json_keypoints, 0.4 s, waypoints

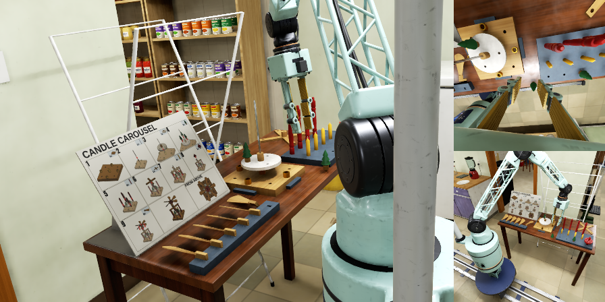R 323 -650 162, -17 11 -98, -50 -86 -1, 48. Base. Camera -14 801 579, 37 -87 -31, -93 -36 -11
{"arm": {"points": [342.8, -663.5, 279.1, 339.8, -620.8, 161.8, 305.4, -680.0, 161.2]}, "base": [0.0, 0.0, 0.000]}

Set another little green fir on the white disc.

{"arm": {"points": [278.1, -662.8, 224.7, 282.7, -620.3, 107.5, 236.6, -670.9, 107.3]}, "base": [-0.1, 0.0, 0.000]}
